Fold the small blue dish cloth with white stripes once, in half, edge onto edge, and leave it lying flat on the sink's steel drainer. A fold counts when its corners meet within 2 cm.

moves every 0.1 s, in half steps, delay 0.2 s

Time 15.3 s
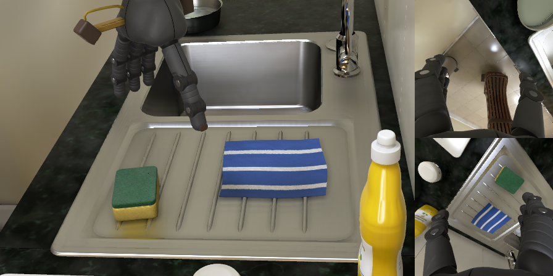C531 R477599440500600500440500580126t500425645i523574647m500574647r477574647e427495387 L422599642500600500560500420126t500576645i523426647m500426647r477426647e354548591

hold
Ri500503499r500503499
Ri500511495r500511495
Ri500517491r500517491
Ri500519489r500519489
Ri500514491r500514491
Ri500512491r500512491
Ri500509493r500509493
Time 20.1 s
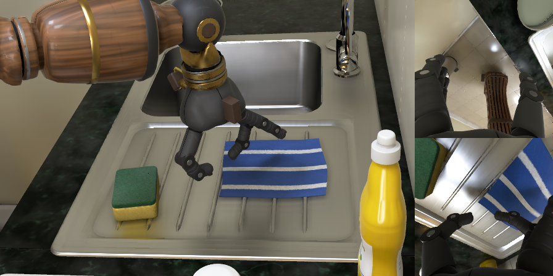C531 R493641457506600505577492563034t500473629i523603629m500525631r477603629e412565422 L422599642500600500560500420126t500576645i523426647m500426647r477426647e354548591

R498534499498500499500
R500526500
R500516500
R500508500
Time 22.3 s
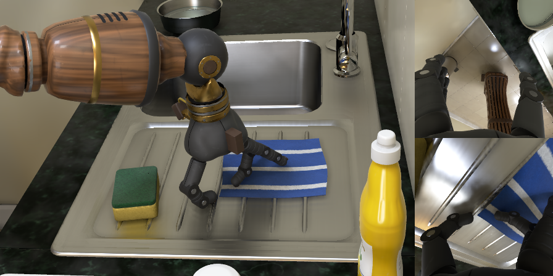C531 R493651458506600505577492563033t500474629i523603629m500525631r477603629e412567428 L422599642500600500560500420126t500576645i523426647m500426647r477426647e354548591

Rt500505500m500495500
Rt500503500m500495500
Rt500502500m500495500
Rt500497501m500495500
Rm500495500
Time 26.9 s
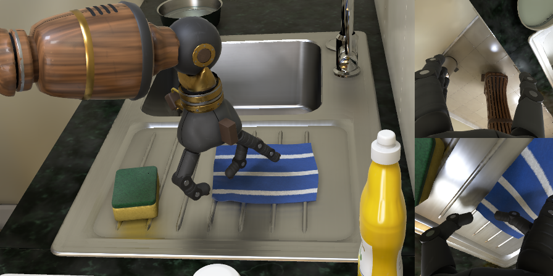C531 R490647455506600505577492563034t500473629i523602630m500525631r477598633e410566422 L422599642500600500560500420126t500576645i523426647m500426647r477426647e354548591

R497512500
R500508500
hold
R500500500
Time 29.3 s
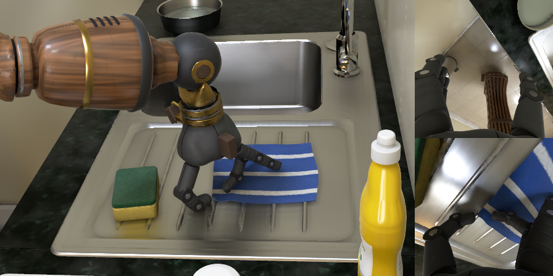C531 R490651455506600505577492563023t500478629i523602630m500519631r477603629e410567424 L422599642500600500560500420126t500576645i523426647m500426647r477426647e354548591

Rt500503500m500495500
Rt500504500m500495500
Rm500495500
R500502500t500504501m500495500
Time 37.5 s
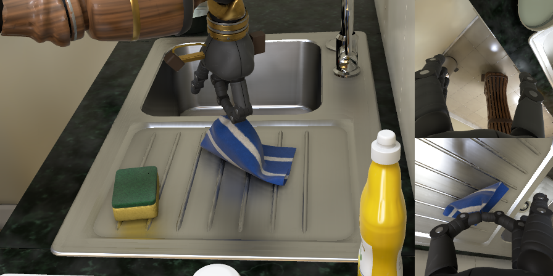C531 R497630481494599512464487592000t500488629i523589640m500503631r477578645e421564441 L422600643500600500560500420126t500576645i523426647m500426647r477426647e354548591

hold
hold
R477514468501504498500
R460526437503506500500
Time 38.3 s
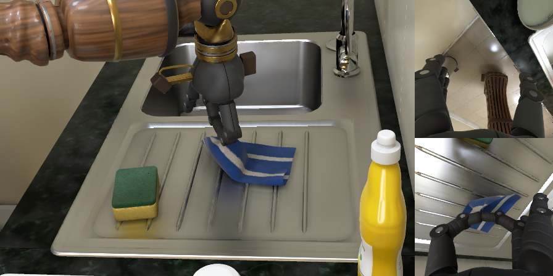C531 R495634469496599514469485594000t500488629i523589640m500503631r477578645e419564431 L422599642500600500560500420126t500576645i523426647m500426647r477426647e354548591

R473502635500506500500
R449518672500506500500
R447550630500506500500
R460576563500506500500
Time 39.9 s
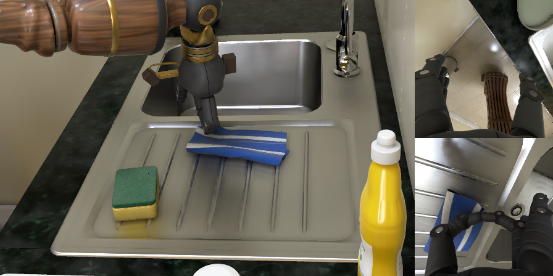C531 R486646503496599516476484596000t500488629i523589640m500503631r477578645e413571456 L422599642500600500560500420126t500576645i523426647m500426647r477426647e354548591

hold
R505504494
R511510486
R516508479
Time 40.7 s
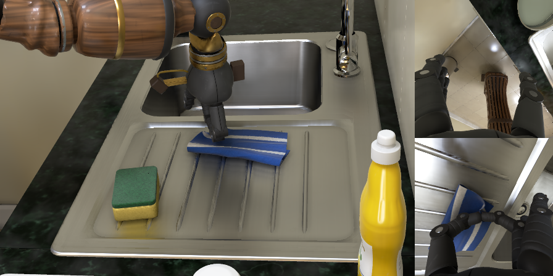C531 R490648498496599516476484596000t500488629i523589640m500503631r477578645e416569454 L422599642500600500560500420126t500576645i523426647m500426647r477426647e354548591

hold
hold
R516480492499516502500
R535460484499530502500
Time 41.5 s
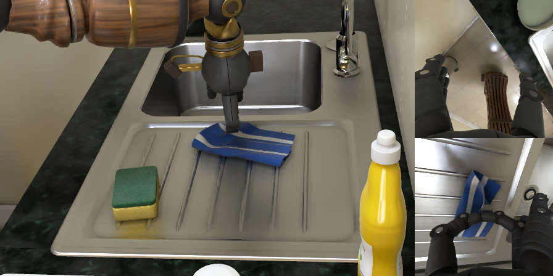C531 R499638491500599514501486599000t500488629i523589640m500502630r477578645e421565450 L422599642500600500560500420126t500576645i523426647m500426647r477426647e354548591

R501478436499536502500
R485494431499536502500
R469504432497536500500
R457512435497538500500
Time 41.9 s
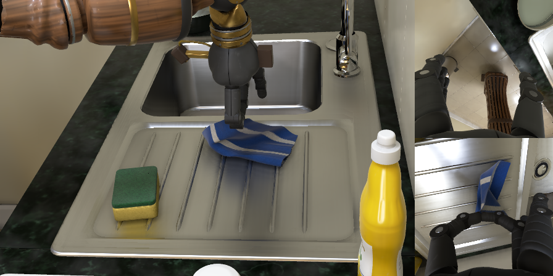C531 R500633478503599512529487595000t500488629i523589640m500502630r477578645e420565438 L422599642500600500560500420126t500576645i523426647m500426647r477426647e354548591

R451518438499538502500
R450522440499536502500
R455524446496536502500
R462526454498536503500
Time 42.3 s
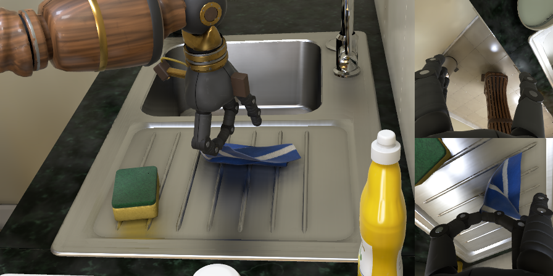C531 R490636464506599509554489583000t500488629i523589640m500502631r477578645e411565421 L422599642500600500560500420126t500576645i523426647m500426647r477426647e354548591

R472524464499536502500
R480518473499534502500
R491510486499522502500
hold
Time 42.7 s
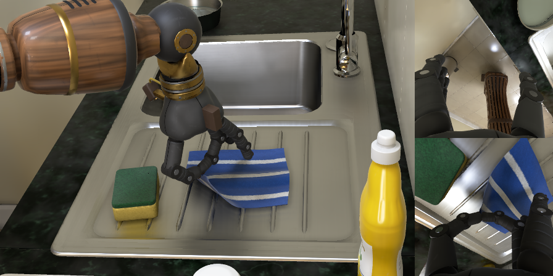C531 R484641455507600506575491566000t500488629i523589640m500502630r477578645e406564414 L422599642500600500560500420126t500576645i523426647m500426647r477426647e354548591

hold
hold
R525490524501484498500
R548480546502468497500
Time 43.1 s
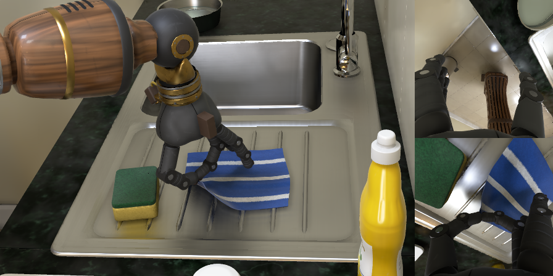C531 R484642455506600506577492563000t500488629i523589640m500502630r477578645e405564414 L422599642500600500560500420126t500576645i523426647m500426647r477426647e354548591

R553476560501454498500
R542478567501446498500
R530476573501442498500
R515476576501438498500
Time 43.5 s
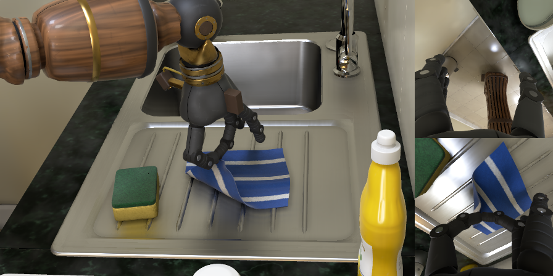C531 R494638467505599509553489584000t500488629i523589640m500502630r477578645e413566427 L422599642500600500560500420126t500576645i523426647m500426647r477426647e354548591

R498484576501436498500
R480500573503438500500
R462524557503440500500
R451544536503442500500
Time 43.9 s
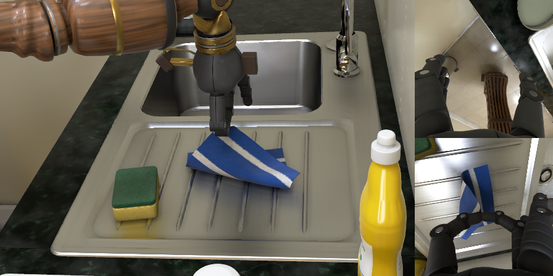C531 R494635483501599512509488599000t500488629i523589640m500502631r477578645e416568440 L422599642500600500560500420126t500576645i523426647m500426647r477426647e354548591

R446550519503444500500
R450544510503450500500
R461532508503464500500
R475522506502478501500
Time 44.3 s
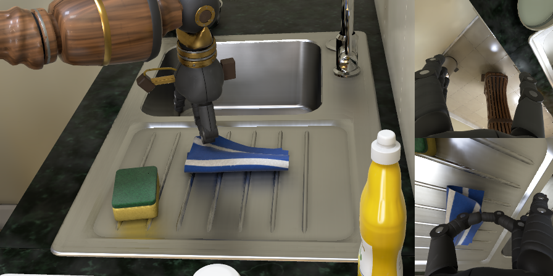C531 R483645489496599513468486594000t500488629i523589640m500502630r477578645e410572443 L422599642500600500560500420126t500576645i523426647m500426647r477426647e354548591

R488512506502488501500
hold
hold
hold
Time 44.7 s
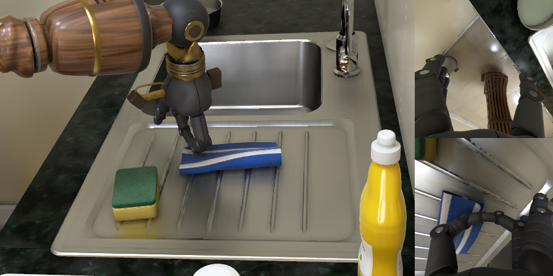C531 R480648490494599514458485589000t500488629i523589640m500502630r477578645e408573444 L422599642500600500560500420126t500576645i523426647m500426647r477426647e354548591

Rt500504497i500501499m500494496r500502499
Rt500499498i500504497m500503498r500512494
Rt500492500i500512491m500514500r500518489
Rt500490501m500517501r500517490
Rt500491501i500510492m500515501r500513491
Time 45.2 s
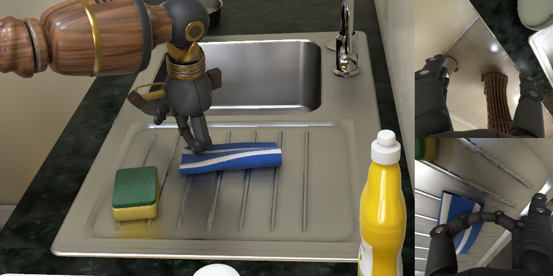C531 R480648490494599514458485590000t500488628i523588641m500503630r477584643e408573444 L422599642500600500560500420126t500576645i523426647m500426647r477426647e354548591

Rr500510492
Ri500504496
Ri500504496
Ri500505495r500504497
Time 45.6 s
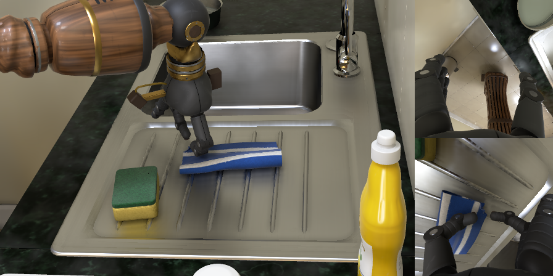C531 R480648490494599514458485590023t500479629i523597634m500520630r477600631e408573444 L422599642500600500560500420126t500576645i523426647m500426647r477426647e354548591

hold
R498496503r500503497
R495492506r500501499
R492490511
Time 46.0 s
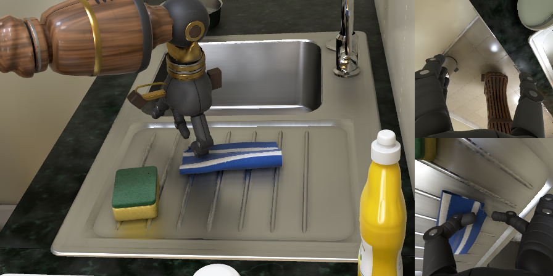C531 R479648490494599514458485590024t500478629i523598634m500520630r477603629e408573444 L422599642500600500560500420126t500576645i523426647m500426647r477426647e354548591

R491488516
R488480516
R490470513
R494460508
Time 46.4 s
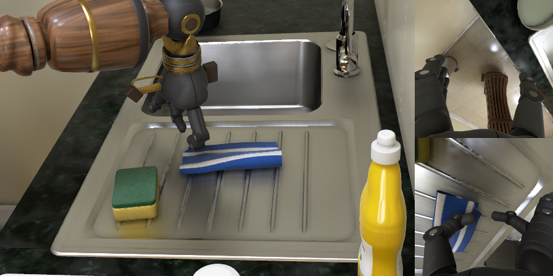C531 R478645493494599514458485590024t500478629i523598634m500520630r477603629e407574445 L422599642500600500560500420126t500576645i523426647m500426647r477426647e354548591

R498454503
R500464500
R500482500
hold
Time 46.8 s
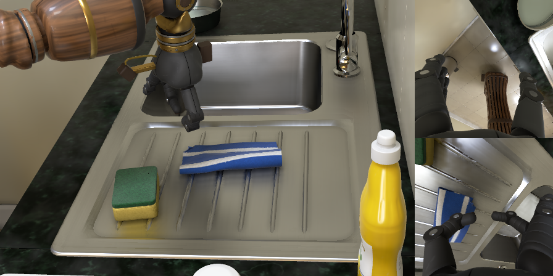C531 R477636494494599514458485590024t500478629i523598634m500520630r477603629e407573443 L422599642500600500560500420126t500576645i523426647m500426647r477426647e354548591

hold
hold
R535502496500512500500
R572506494500524500500
R593512490500530500500
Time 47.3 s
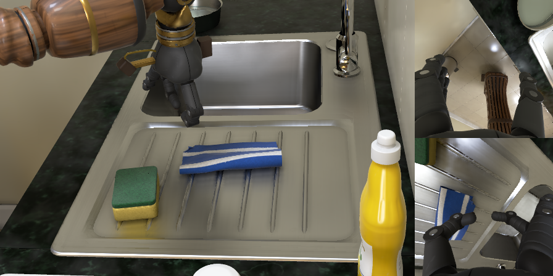C531 R478636495494599514459485590024t500478629i523598634m500520630r477603629e409573444 L422599642500600500560500420126t500576645i523426647m500426647r477426647e354548591

R597520488500532500500
R586522485498532499500
R572522484498528499500
R554522478500522497500
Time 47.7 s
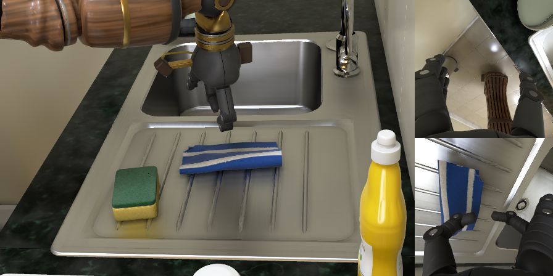C531 R498639492496599515481485597024t500478629i523598634m500520630r477603629e423564453 L422599642500600500560500420126t500576645i523426647m500426647r477426647e354548591

R536522472500516497500
R518524469500510497500
R507522468
R498520469
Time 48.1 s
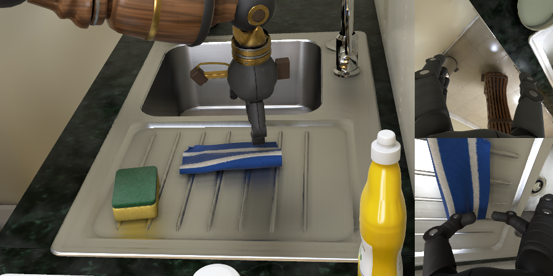C531 R508645488499599515495485599024t500478629i523598634m500520630r477603629e432556457 L422599642500600500560500420126t500576645i523426647m500426647r477426647e354548591

R496516472500500500500
R496512479
R500508487
R499498494
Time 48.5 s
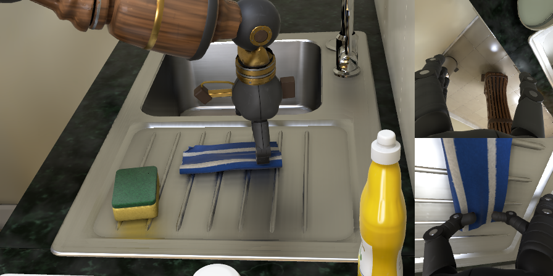C531 R508649481499599515496485599024t500478629i523598634m500520630r477603629e432556455 L422599642500600500560500420126t500576645i523426647m500426647r477426647e354548591

R500486497
R497466498
R494440501
R490418507
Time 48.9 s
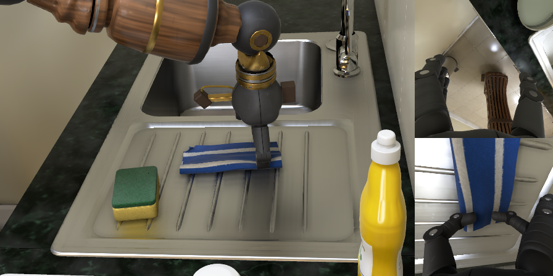C531 R508647480499599515496485599024t500478629i523598634m500520630r477603629e430557452 L422599642500600500560500420126t500576645i523426647m500426647r477426647e354548591

R482406514
R474408521
R473416522
R481444516
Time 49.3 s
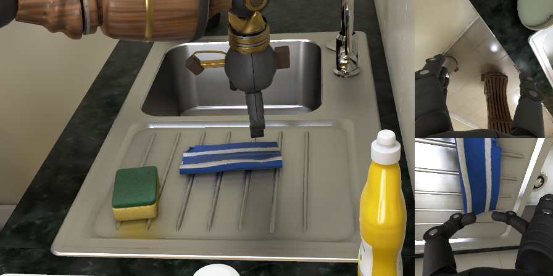C531 R505630482500599515496485599024t500478629i523598634m500520630r477603629e425562443 L422599642500600500560500420126t500576645i523426647m500426647r477426647e354548591

R492476507
hold
hold
hold
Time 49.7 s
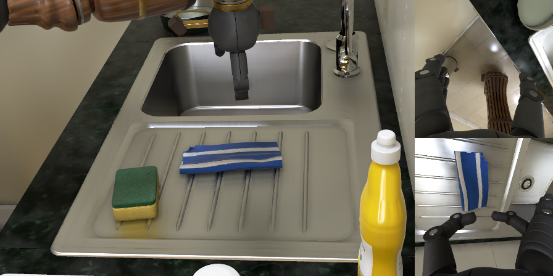C531 R502620485500599515496485599024t500478629i523598633m500520630r477603629e424562441 L422599642500600500560500420126t500576645i523426647m500426647r477426647e354548591

hold
R504524511500500497500
R512554524499500494500
R519576534498500493500
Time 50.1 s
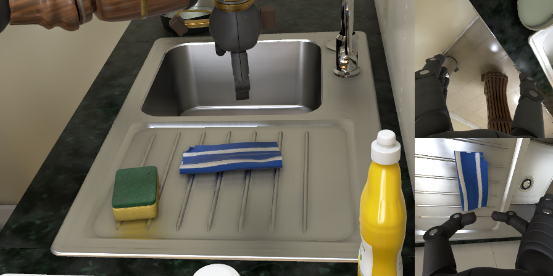C531 R502620485500599515496485599024t500478629i523598633m500520630r477603629e424562443 L422599642500600500560500420126t500576645i523426647m500426647r477426647e354548591

R528584539499502492500
R527582538499502492500
R522570531499500492500
R516554522
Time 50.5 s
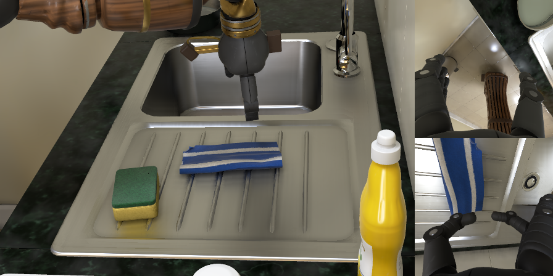C531 R507637492504599514496486599024t500478629i523598633m500520630r477603629e427561456 L422599642500600500560500420126t500576645i523426647m500426647r477426647e354548591

R508540513
R504524508
R500512503
hold
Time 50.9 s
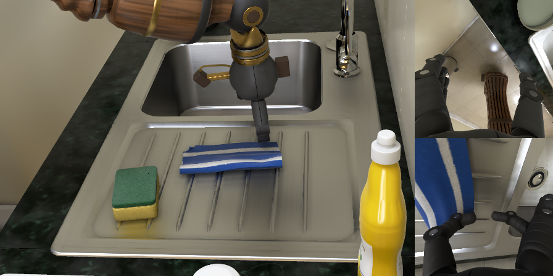C531 R510649497506599514496486599024t500478629i523598633m500520630r477603629e432555466 L422599642500600500560500420126t500576645i523426647m500426647r477426647e354548591

hold
hold
R500502497
R501506496
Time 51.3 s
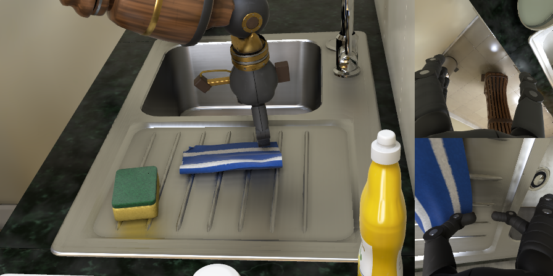C531 R510649497507599514496487599024t500478629i523598633m500520630r477603629e432555466 L422599642500600500560500420126t500576645i523426647m500426647r477426647e354548591

R501508496
R500506497
R498504499
hold
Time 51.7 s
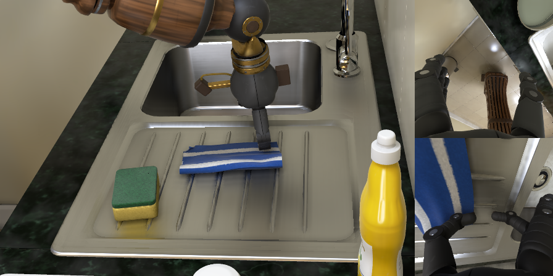C531 R510651496507599514496487599024t500479629i523598633m500520630r477603629e433553467 L422599642500600500560500420126t500576645i523426647m500426647r477426647e354548591

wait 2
R498504499500500500500t500499501
R498504496
R498504493
R497504490
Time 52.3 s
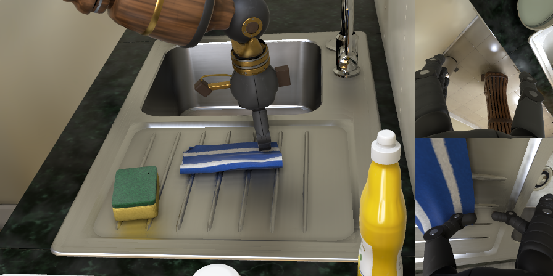C531 R510651496508599513496487599023t500479628i523598633m500520630r477603629e433553467 L422599642500600500560500420126t500576645i523426647m500426647r477426647e354548591

R497504488t500498502
R495504486
R496504489t500497502
hold
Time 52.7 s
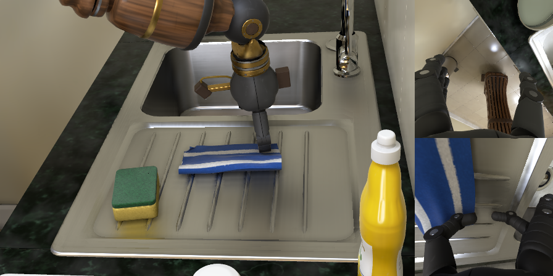C531 R510651494508599513496487599023t500479628i523598633m500520630r477603629e432555465 L422599642500600500560500420126t500576645i523426647m500426647r477426647e354548591

hold
Rt500497502
hold
R497494500
R492484501t500496503
R477482500500502500500t500498501
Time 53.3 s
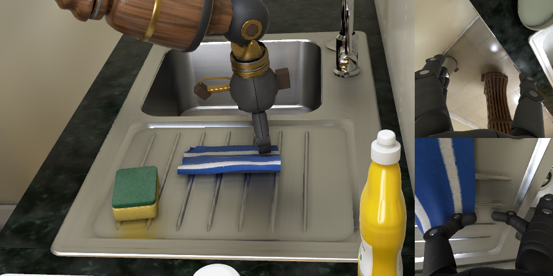C531 R510651494508599513496487599024t500479628i523598633m500520630r477603629e431556464 L422599642500600500560500420126t500576645i523426647m500426647r477426647e354548591

R457486498t500501499
R443490490
R448498476
R461508458
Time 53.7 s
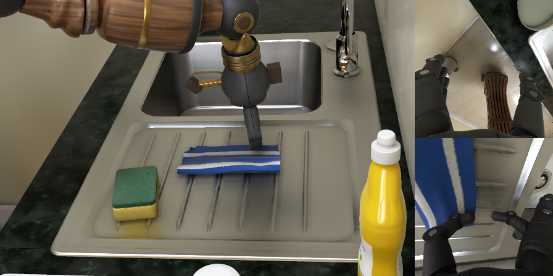C531 R503648493508599513497487599026t500477630i523598633m500520630r477603629e421566455 L422599642500600500560500420126t500576645i523426647m500426647r477426647e354548591

R477514435
R487512425
R493510442
R497508468
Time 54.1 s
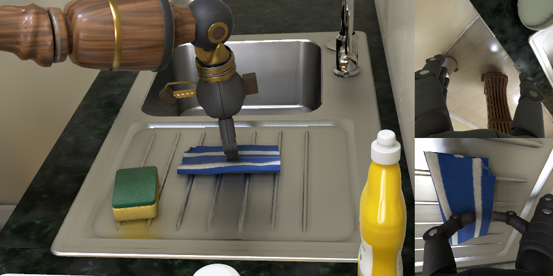C531 R496649482508599513497487599025t500478629i523598633m500520630r477603629e415569442 L422599642500600500560500420126t500576645i523426647m500426647r477426647e354548591

hold
R500494497
R500474500
R500448503
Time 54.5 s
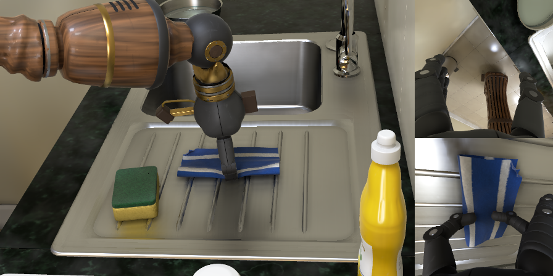C531 R495650476508599513497487599024t500478629i523598633m500520630r477603629e414569439 L422599642500600500560500420126t500576645i523426647m500426647r477426647e354548591

R500422510
R498408519
R501404526
R501412528
